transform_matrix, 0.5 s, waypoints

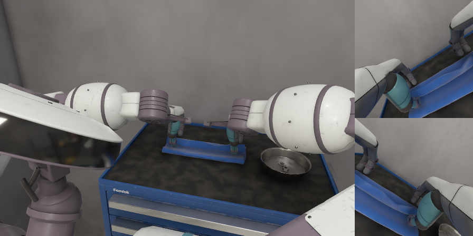R 750 -240 44, 28 0 -96, 96 1 28, 39, tips 21 28 153, 30 88 155, 6 87 154. L 746 -32 44, 26 0 -96, -96 -1 -26, 39, tips 21 -28 153, 30 -88 155, 6 -87 154. Camera -87 -256 518, 88 23 -42, 26 -97 1
right matrix: -0.011 0.961 0.275 0.750 1.000 0.012 0.001 -0.240 -0.002 0.275 -0.961 0.044; gripper: 0.039; thumb: 0.021 0.028 0.153; index: 0.030 0.088 0.155; middle: 0.006 0.087 0.154
left matrix: 0.012 -0.965 0.264 0.746 -1.000 -0.013 -0.003 -0.032 0.006 -0.264 -0.965 0.044; gripper: 0.039; thumb: 0.021 -0.028 0.153; index: 0.030 -0.088 0.155; middle: 0.006 -0.087 0.154

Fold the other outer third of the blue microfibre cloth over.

right matrix: -0.004 0.995 0.104 0.745 1.000 0.004 -0.005 -0.241 -0.005 0.104 -0.995 0.046; middle: 0.006 0.088 0.155
left matrix: 0.004 -0.995 0.098 0.742 -1.000 -0.004 -0.004 -0.032 0.004 -0.098 -0.995 0.047; gripper: 0.038; thumb: 0.021 -0.029 0.153; middle: 0.006 -0.088 0.154
